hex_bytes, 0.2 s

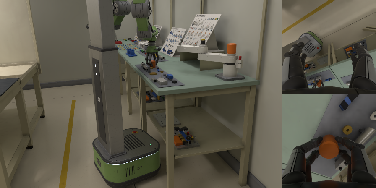R 75 383 1984, 0 100 0, -73 0 -69, 30, tips 19 -23 146, 18 23 146, -18 23 146, -18 -22 146. L -393 204 2211, 0 100 0, 27 0 96, 126, tips 18 74 147, 18 -74 147, -18 -74 147, -18 74 147. Base. Camera 1196, -1 30 95, 100 4 0

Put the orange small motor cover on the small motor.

801800764800800800E21800800800800800800800800800800800800800800800800800800000800800800800800800800800800800800800800800800
